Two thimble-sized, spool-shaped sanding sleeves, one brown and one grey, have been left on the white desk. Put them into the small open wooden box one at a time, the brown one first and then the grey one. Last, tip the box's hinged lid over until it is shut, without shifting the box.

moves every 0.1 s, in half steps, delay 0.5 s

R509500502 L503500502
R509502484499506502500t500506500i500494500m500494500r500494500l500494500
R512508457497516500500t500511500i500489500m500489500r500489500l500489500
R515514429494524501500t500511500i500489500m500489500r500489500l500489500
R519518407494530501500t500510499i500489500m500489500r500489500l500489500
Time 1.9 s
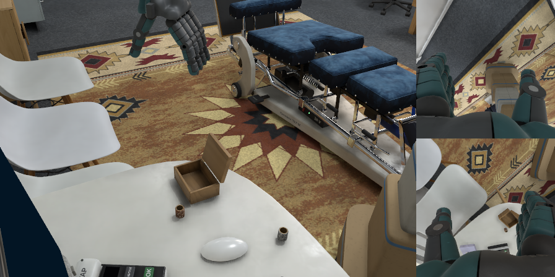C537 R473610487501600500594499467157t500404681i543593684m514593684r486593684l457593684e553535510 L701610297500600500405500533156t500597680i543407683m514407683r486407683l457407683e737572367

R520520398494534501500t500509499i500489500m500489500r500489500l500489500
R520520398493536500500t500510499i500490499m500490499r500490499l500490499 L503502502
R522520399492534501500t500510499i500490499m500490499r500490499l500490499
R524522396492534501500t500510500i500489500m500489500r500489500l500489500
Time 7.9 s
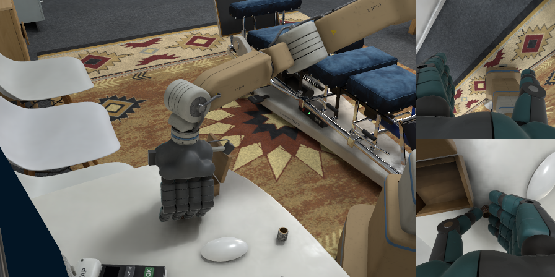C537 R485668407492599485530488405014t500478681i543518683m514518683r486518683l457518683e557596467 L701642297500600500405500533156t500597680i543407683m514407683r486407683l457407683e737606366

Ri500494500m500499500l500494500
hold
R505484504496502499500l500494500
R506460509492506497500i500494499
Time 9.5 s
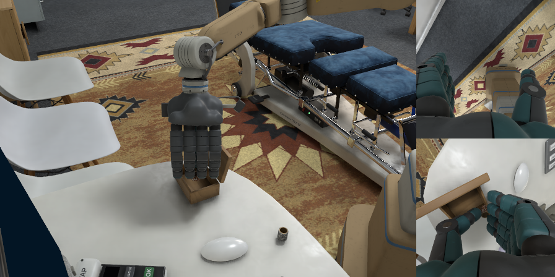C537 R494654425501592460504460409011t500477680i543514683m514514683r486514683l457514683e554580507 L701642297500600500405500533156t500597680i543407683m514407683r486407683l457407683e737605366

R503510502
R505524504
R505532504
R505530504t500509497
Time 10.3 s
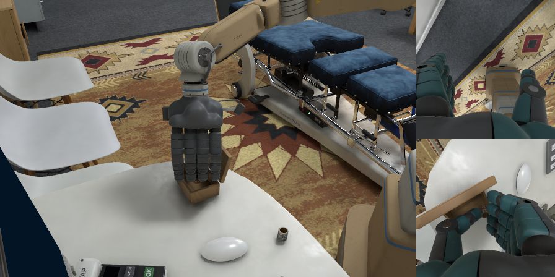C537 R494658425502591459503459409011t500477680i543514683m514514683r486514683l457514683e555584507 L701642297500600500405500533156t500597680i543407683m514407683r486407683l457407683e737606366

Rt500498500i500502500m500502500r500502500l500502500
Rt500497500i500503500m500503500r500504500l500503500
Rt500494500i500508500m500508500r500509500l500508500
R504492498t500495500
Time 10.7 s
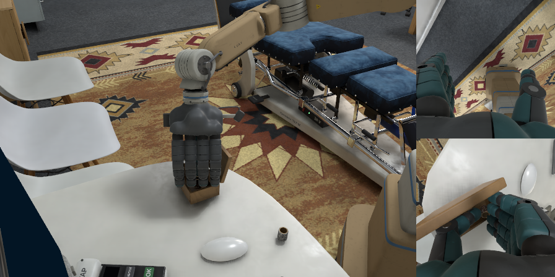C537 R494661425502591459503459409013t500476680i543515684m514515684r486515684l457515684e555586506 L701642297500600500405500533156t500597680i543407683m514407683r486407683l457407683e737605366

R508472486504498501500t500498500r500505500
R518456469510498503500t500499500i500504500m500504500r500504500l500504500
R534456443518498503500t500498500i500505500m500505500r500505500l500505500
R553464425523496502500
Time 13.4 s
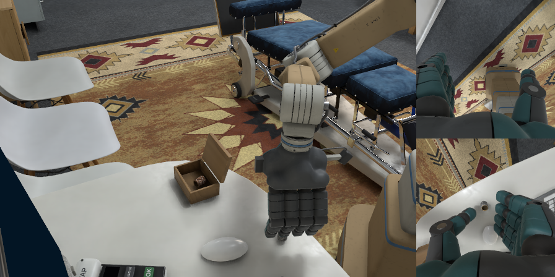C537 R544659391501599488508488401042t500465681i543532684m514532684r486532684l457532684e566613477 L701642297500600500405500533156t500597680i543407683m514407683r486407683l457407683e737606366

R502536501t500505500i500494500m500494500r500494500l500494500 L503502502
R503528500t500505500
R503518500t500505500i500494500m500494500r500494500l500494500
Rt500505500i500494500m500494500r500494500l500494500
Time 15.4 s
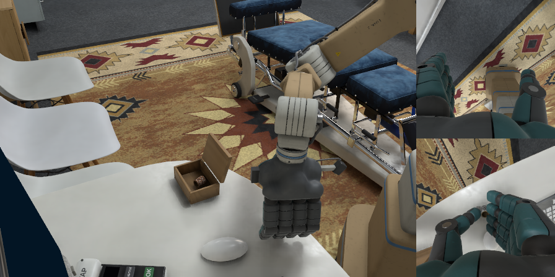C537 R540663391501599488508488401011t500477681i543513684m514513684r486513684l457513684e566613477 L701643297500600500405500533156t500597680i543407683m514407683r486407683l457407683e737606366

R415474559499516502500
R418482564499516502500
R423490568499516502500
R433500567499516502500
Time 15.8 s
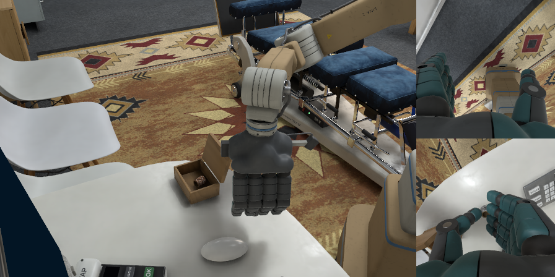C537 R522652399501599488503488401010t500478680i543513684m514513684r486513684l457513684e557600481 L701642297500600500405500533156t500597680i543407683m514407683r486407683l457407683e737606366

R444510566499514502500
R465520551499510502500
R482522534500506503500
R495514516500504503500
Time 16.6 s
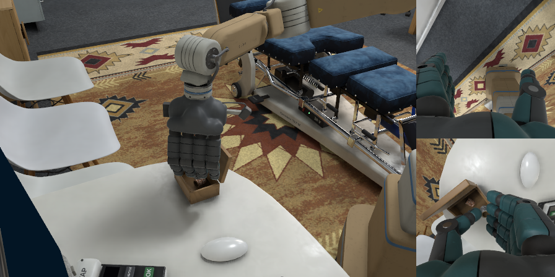C537 R494652423498599486483486402010t500477680i543513683m514513683r486513684l457513683e553586493 L701642297500600500405500533156t500597680i543407683m514407683r486407683l457407683e737606366

hold
hold
R506498502
hold
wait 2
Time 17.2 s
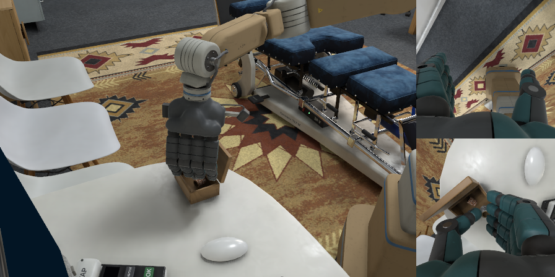C537 R494652424498599486482486403010t500477680i543513683m514513683r486513684l457513683e553587494 L701642297500600500406500533156t500597680i543407683m514407683r486407683l457407683e737606366

R503516502
R503532502
R500536503
R500526503t500507498i500497499m500497499r500497499l500497499
R503516502t500502500i500499500m500499500r500499500l500499500
R503506502t500499500i500501500m500501500r500501500l500501500
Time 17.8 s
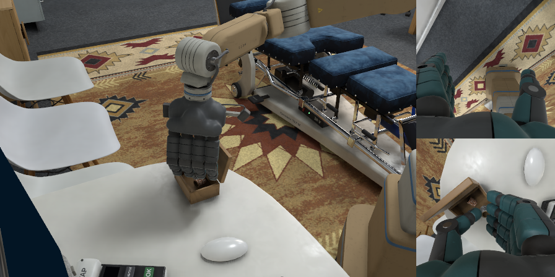C537 R494653424498599486483486403010t500477680i543513683m514513683r486513684l457513683e553587494 L701642297500600500405500533156t500597680i543407683m514407683r486407683l457407683e737606366

R503502502t500499500i500501500m500501500r500501500l500501500
Rt500498500i500502500m500502500r500502500l500502500
Rt500498500i500503500m500503500r500503500l500503500
Rt500494500i500507500m500508500r500508500l500507500
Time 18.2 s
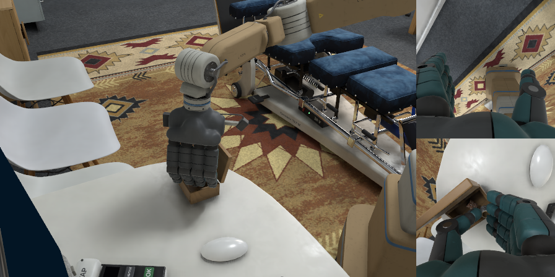C537 R494660424498599486482486403010t500477680i543513684m514513684r486513684l457513684e554591492 L701643297500600500405500533156t500597680i543407683m514407683r486407683l457407683e737606366

Rt500494499i500508499m500509499r500509499l500508499
R503488502500496500500t500497500m500507500
R504466501502492501500t500500499i500503500l500503500
R505448504504484501500t500502500r500501500
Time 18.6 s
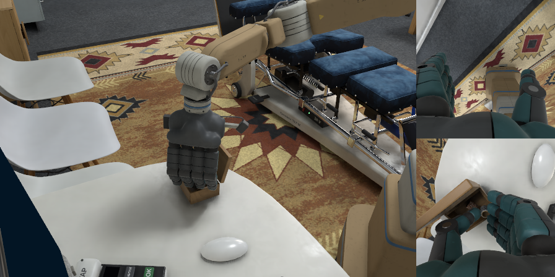C537 R494660424498599486483486403014t500475681i543515684m514515684r486515684l457515684e554591492 L701642297500600500405500533156t500597680i543407683m514407683r486407683l457407683e737606366

R508438509509476502500
R513438509510468500500
R515438513512466501500
R521442518512466501500
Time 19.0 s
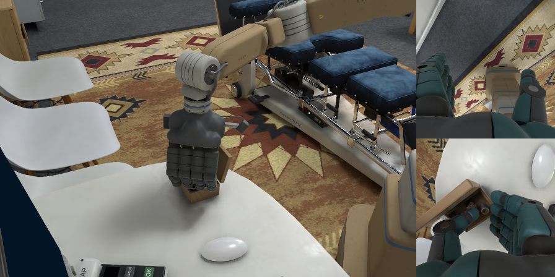C537 R494658424498599486485486402027t500471681i543523683m514523683r486523683l457523683e554590493 L701643297500600500405500533156t500597680i543407683m514407683r486407683l457407683e737606366

R528448526512466501500
R535456533510466500500
R538464540510466500500
R542476544510468500500
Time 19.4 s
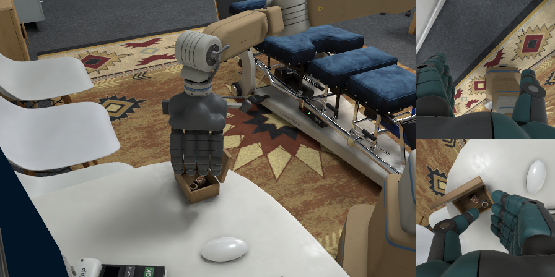C537 R496645425500600492505492400026t500472680i543524684m514524684r486524684l457524684e552582493 L701642297500600500405500533156t500597680i543407683m514407683r486407683l457407683e737606366

R547488547510468500500
R549496548512466501500
R547504552510466500500
R545512550510466500500
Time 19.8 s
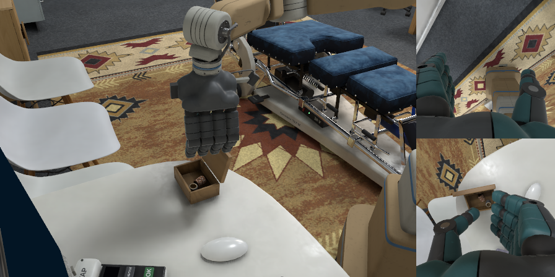C537 R502634430499600501531501405026t500472681i543524684m514524684r486524684l457524684e551573500 L701643297500600500406500533156t500597680i543407683m514407683r486407683l457407683e737606366

R541520550510468500500
R535528543511468498500
R526538536510468497500
R510544527507472500500
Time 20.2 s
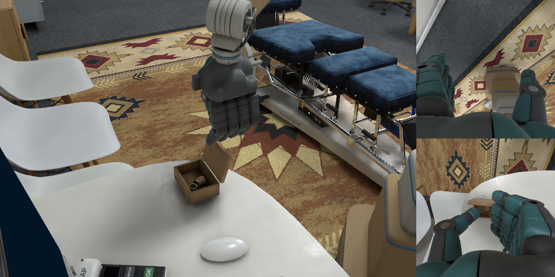C537 R511632440497600509554509417026t500472681i543524684m514524684r486524684l457524684e553555509 L701642297500600500405500533156t500597680i543407683m514407683r486407683l457407683e737605366

R495536516506480502500
R491524506504488501500
hold
hold
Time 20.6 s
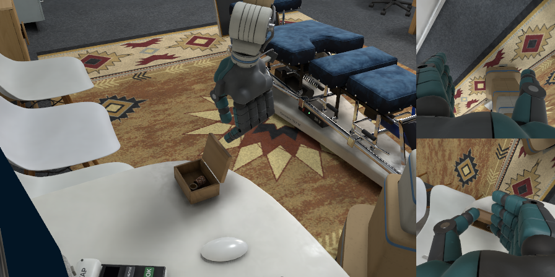C537 R519638448493599516574516434026t500473681i543524684m514524684r486524684l457524684e555543509 L701643297500600500405500533156t500597680i543407683m514407683r486407683l457407683e737605366

R505498504
hold
R494500501
R479498495
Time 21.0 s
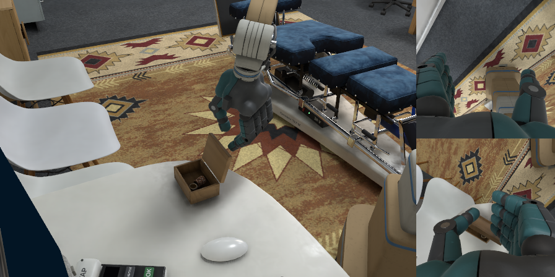C537 R517646451491598519582518445026t500473681i543524684m514524684r486524684l457524684e554559513 L700642297500600500406500533156t500597680i543407683m514407683r486407683l457407683e737605366

R468500489
R466500485
R466500482
R466500482
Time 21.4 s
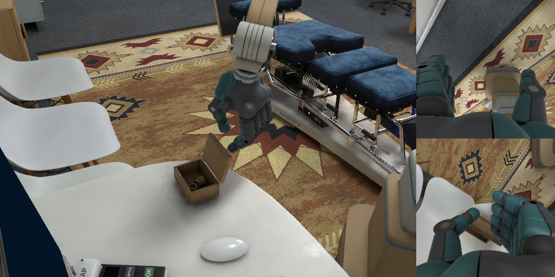C537 R517645450491598519582518445026t500473681i543524684m514524684r486524684l457524684e554560513 L701642297500600500405500533156t500597680i543407683m514407683r486407683l457407683e737605366

R466500485
R467500488
R474500491
R490500497
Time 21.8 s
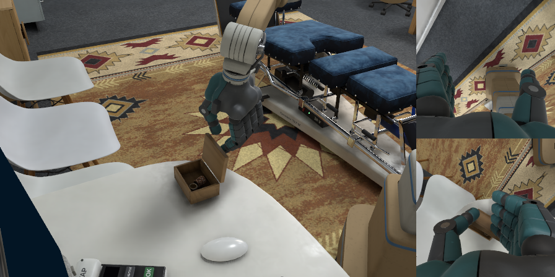C537 R510645447492598519582517445026t500473681i543524684m514524684r486524684l457524684e553573508 L700642297500600500406500533156t500597680i543407683m514407683r486407683l457407683e737605366

hold
hold
hold
hold
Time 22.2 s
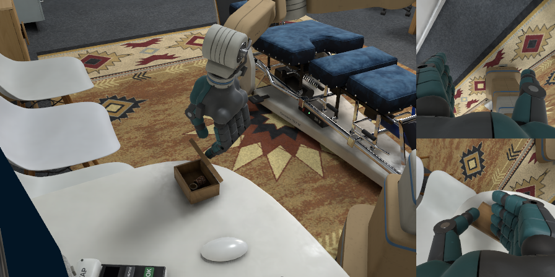C537 R502645444492598519582517445026t500473681i543524684m514524684r486524684l457524684e553580501 L701643297500600500405500533156t500597680i543407683m514407683r486407683l457407683e737606366

R502480501t500495500i500505500m500505500r500505500l500505500
R501456498t500490500i500511500m500511500r500511500l500511500
R503436500t500485500i500515500m500515500r500515500l500515500
R505432504t500482500i500517500m500517500r500517500l500517500
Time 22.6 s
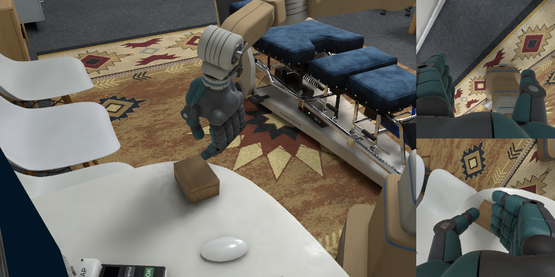C537 R501645443491598519582518445026t500473681i543524684m514524684r486524684l457524684e553581501 L701642297500600500405500533156t500597680i543407683m514407683r486407683l457407683e737606366

R504442505t500483500i500515500m500515500r500515500l500515500
R504460505
R502480504
R503494502
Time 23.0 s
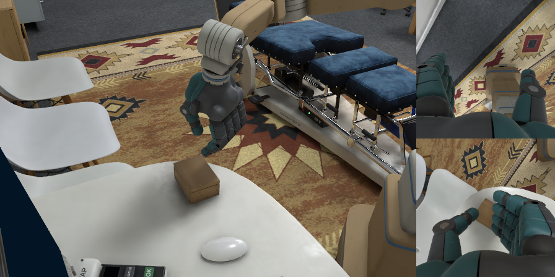C537 R501639443491598519582518445038t500468681i543531684m514531684r486531684l457531684e552575501 L701642297500600500405500533156t500597680i543407683m514407683r486407683l457407683e737606366

hold
hold
hold
hold
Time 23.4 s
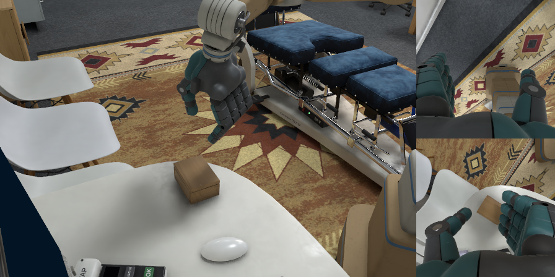C537 R501628443491598519582518445070t500451681i543547684m514547684r486547684l457547684e551568502 L701642297500600500405500533156t500597680i543407683m514407683r486407683l457407683e737606366

R504500505
R502500507
hold
hold
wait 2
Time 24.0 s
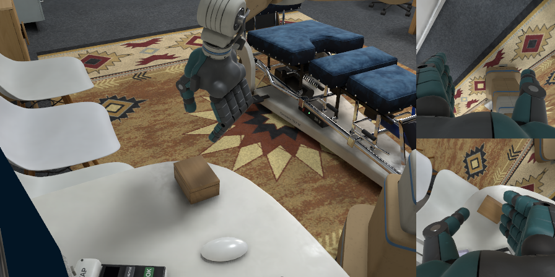C537 R501628443491598519582518445073t500449681i543548684m514548684r486548684l457548684e551568502 L701642297500600500405500533156t500597680i543407683m514407683r486407683l457407683e737606366

hold
hold
hold
hold
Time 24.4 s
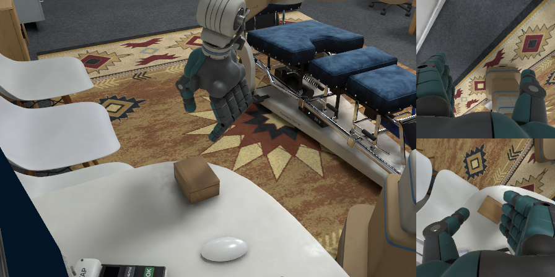C537 R501628443491598519582518445073t500449681i543548684m514548684r486548684l457548684e551568502 L701643297500600500405500533156t500597680i543407683m514407683r486407683l457407683e737606366

hold
hold
hold
hold
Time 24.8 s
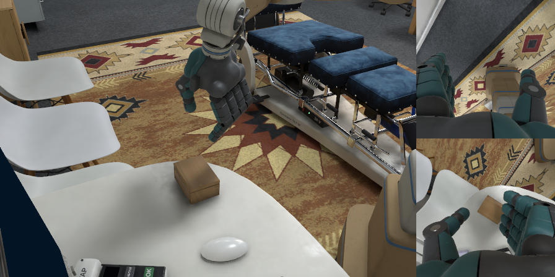C537 R501628443491598519582518445073t500449681i543548684m514548684r486548684l457548684e551568502 L701642297500600500405500533156t500597680i543407683m514407683r486407683l457407683e737606366

hold
hold
hold
hold
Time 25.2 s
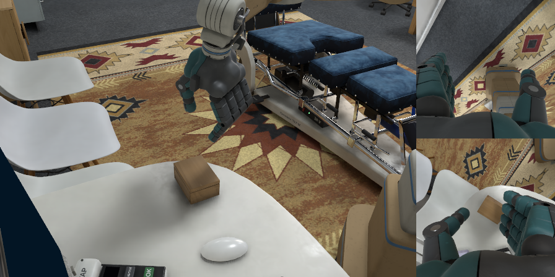C537 R501628443491598519582518445073t500449681i543548684m514548684r486548684l457548684e551568502 L701642297500600500405500533156t500597680i543407683m514407683r486407683l457407683e737606366

done
